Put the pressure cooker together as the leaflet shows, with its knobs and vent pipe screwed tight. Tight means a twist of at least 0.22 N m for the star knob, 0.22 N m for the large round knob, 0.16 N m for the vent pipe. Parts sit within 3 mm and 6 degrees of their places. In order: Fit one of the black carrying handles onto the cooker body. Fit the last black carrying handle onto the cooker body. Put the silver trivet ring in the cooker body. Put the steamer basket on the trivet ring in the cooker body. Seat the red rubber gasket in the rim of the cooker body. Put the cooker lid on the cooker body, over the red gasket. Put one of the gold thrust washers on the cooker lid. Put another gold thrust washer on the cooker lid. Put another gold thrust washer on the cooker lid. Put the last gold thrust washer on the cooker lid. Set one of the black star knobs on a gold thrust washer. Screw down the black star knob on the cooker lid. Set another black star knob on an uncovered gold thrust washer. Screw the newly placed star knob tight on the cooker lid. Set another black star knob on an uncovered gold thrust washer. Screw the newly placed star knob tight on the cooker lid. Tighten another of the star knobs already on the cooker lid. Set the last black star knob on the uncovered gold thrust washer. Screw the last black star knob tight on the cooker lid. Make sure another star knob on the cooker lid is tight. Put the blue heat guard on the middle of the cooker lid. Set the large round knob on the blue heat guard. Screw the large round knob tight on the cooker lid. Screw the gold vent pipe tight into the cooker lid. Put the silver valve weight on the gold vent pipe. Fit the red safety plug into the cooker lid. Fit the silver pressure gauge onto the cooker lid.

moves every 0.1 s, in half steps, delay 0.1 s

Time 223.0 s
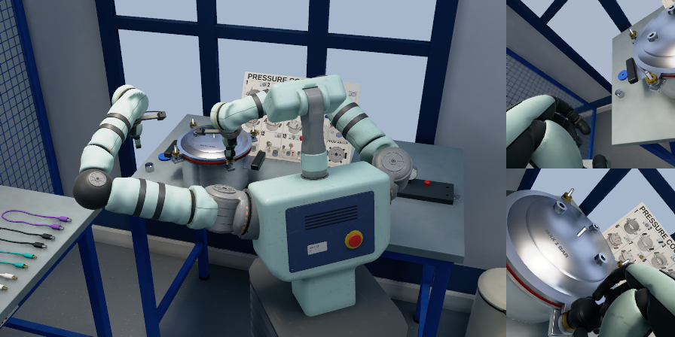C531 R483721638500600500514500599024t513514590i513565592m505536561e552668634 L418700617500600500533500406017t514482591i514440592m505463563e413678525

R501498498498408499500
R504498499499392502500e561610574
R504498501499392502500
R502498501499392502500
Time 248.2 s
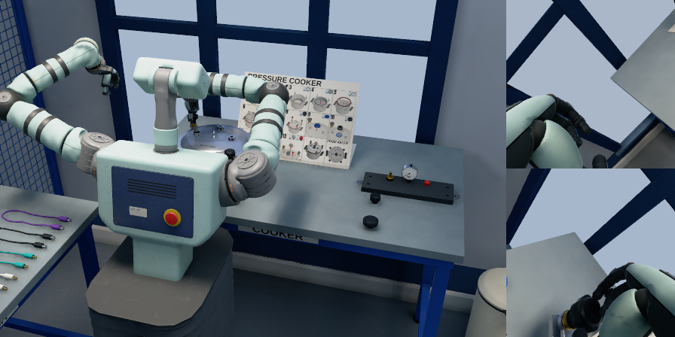C531 R449720699500600500511500599024t513514591i514565591m505536562e516678647 L380700708500600500472500404017t514482591i514440592m505463563e323677635

hold
Ri500495500
Rt500499500i500499500
Rt500500499i501497499
Rt500503499i501494498m500500498
Rt500506498i501492497m500500497
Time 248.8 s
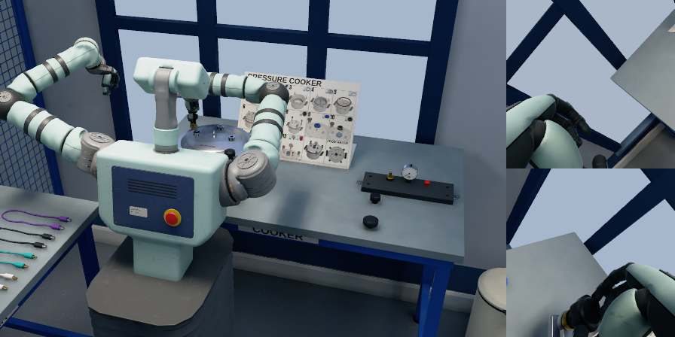C531 R449720699500600500511500599019t514517590i514561591m505536562e516678647 L381700708500600500472500404017t514482591i514440592m505463563e323677635

hold
Rt500507499i501491498m500500497
hold
Rm500500497
Rt501507498
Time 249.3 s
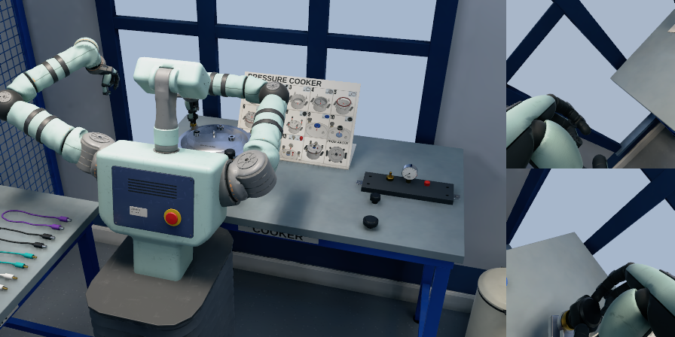C531 R449720699500600500511500599018t514518591i514561592m505536557e516678647 L381700708500600500472500404017t514482591i514440592m505463563e323677635

hold
R501498496502516499500m500500498
R501498496500552500500
R501498496500578500500
R501498496499586498500m500501498
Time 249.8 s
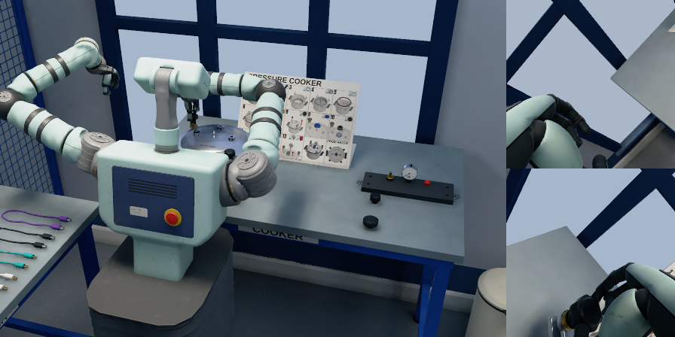C531 R449720699500600500529500596018t514518590i514561592m505537555e511674646 L381700708500600500472500404017t514482591i514440592m505463563e323677635

R501496496502572499500e423480493
R501496496502536499500e469518507
R501496498500510500500e499542517
R503498497500506500500t500505499i501493497e499542517
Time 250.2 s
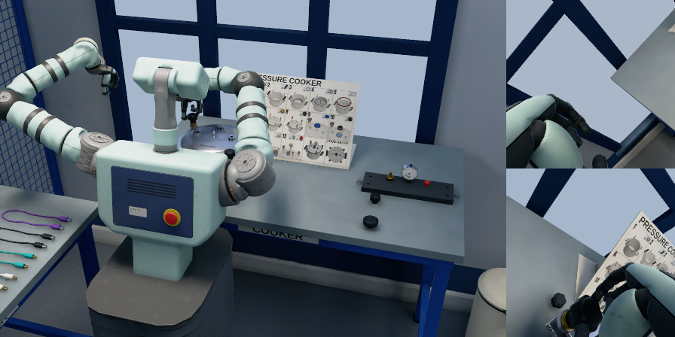C531 R449720699500600500569500572018t514518590i514561592m505537553e498670645 L380700708500600500472500404017t514482591i514440592m505463563e323677635

R503498495502534499500t500502499i500497499
R501498496500564500500t500500499i500501500
R499496498502550499500t500499500i500502501e445496491
R501496498502514499500t500498500i500502500
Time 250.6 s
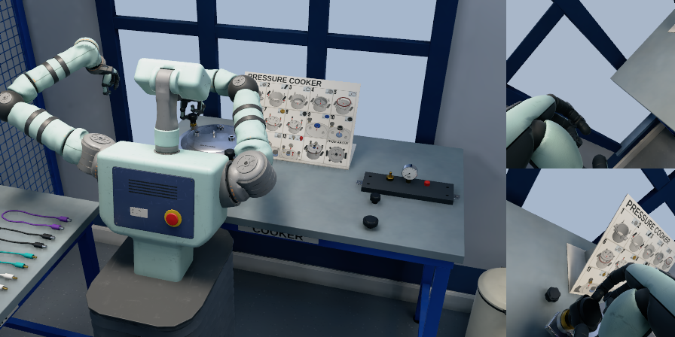C531 R449720699500600500586500552019t514518590i514561592m505538553e491671645 L381700708500600500472500404017t514482591i514440592m505463563e323678635

R505498496500462500500t500497500i500502500e531502508
R505500496498418501500i499502500
R503498497500398500500m500500502
R501496498500394500500i500501499m500499505
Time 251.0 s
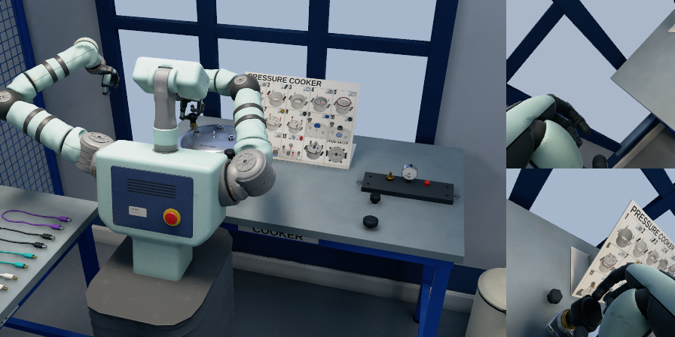C531 R449720699500600500571500570023t514515590i513564592m505538553e498673647 L380700708500600500472500404017t514482591i514440592m505463563e323677635

R499496498501394502500m500500505
R499498498501394502500m500500505e576610509
R502498499500394500500m500500505
R504498499500394500500
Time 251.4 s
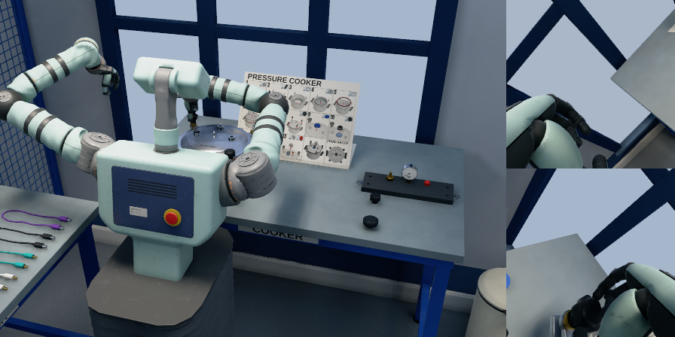C531 R448720699500600500498500600024t514514590i513565591m505537558e518691650 L381700708500600500472500404017t514482591i514440592m505463563e323677635

R503496497501394502500
R501496498501394502500m500500501e499564498
R501498498499394502500
R501500498498394501500
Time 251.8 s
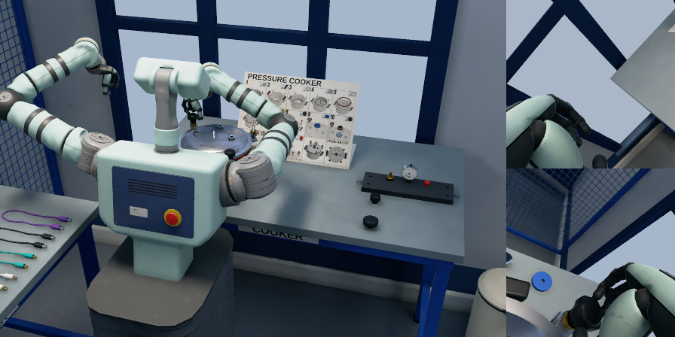C531 R448720699500600500426500568024t514514590i513565591m505537562e523707649 L381700708500600500472500404017t514482591i514440592m505463563e323678635

R499498498500394500500
R499496498501396502500t500501500i500498500
R501496498501396502500t500504500i500495500
R501496496502398499500
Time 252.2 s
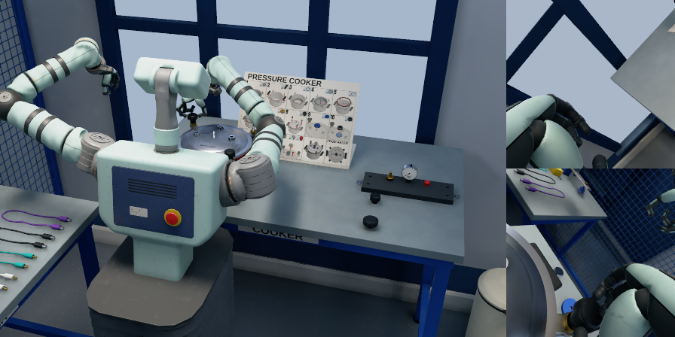C531 R448720699499600499400499494024t514514590i513565591m505537562e512707651 L381700708500600500472500404017t514482591i514440592m505463563e323677635

R500496494502434499500i500495500
R500496494502482499500t499500500i500498499
R503496497501538498500t499503499i500497498m500500498
R503498497501584496500t500507498i501495497m500500497
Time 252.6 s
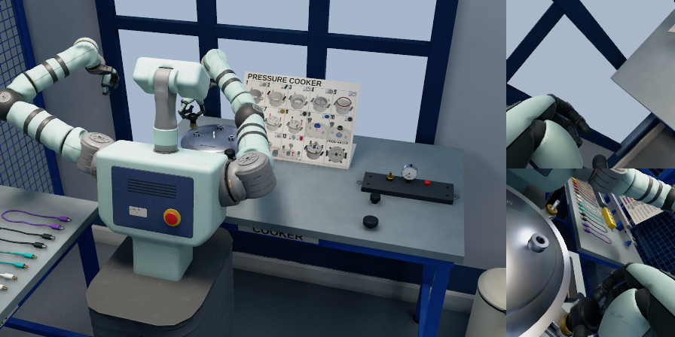C531 R448720699498600499415498448020t514516591i514560591m505537562e498698652 L380700708500600500472500404017t514482591i514440592m505463563e323677635

R505498496499602498500i501495498e587556492
R503498497501606502500t501508498i501493498m500500497
R501496498502608501500
R503496495500606500500m500500497
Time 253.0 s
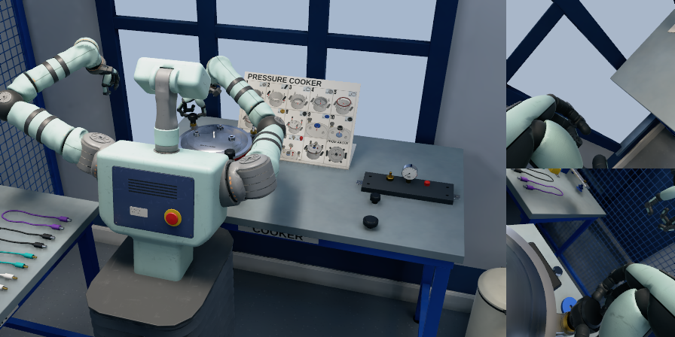C531 R448720699500600500401500516019t513518590i514561590m505537559e516708651 L381700708500600500472500404017t514482591i514440592m505463563e323678635

R503498495501606502500i501492498e527476494
R503498497502606501500
R503498495502606501500m500500498
R503498495500608500500
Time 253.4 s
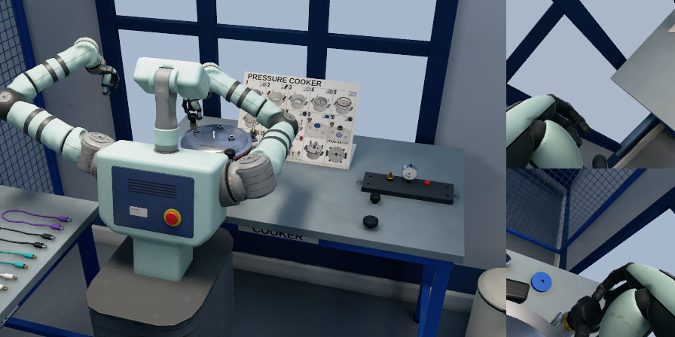C531 R448720699500600500443500582018t513518590i514561591m505537556e524703649 L380700708500600500472500404017t514482591i514440592m505463563e323677635

R503498497500608500500
R503496497502608499500m500501498
R503496495502606499500
R503496495501602498500
